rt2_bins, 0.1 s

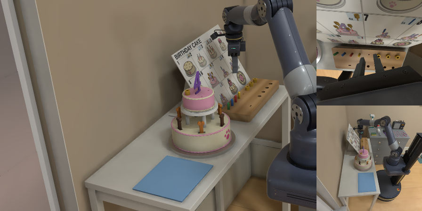R 476 -358 982, 0 1 -100, 35 -94 -1, 26. Base. Camera -323 1450 1740, 50 -76 -41, -85 -51 -11

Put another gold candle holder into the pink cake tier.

0 121 119 115 126 128 129 194 128 128 128
